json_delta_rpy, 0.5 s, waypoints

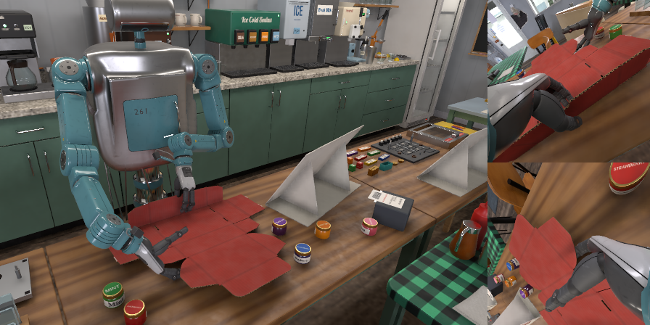R 602 -96 76, -1 99 -10, 34 -9 -94, 96, tips 15 -12 123, 21 98 126, 4 106 125. L 348 -1 50, 2 -26 -97, -100 -7 0, 35, tips 15 -22 124, 21 -72 125, 4 -71 125. Base. Camera 1282 -382 706, -74 51 -44, 55 83 4

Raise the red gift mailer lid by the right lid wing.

{"right": {"position": {"x": -0.1, "y": -0.3, "z": 0.2}, "thumb": {"thumb_x": 0.1, "thumb_y": 0.4, "thumb_z": 0.3}, "index": {"index_x": 0.0, "index_y": 0.7, "index_z": -0.4}, "middle": {"middle_x": -0.1, "middle_y": -0.1, "middle_z": 0.3}}, "left": {"position": {"x": 3.5, "y": 7.9, "z": 36.3}, "rotation": {"roll": 0.3, "pitch": 0.1, "yaw": -1.0}, "grip": 0.32, "thumb": {"thumb_x": 0.0, "thumb_y": -3.0, "thumb_z": 0.0}, "index": {"index_x": 0.0, "index_y": 2.0, "index_z": 0.0}, "middle": {"middle_x": 0.0, "middle_y": 1.0, "middle_z": 0.0}}, "base": {"forward": 0.1, "left": 0.0, "turn_left": 0.0}}
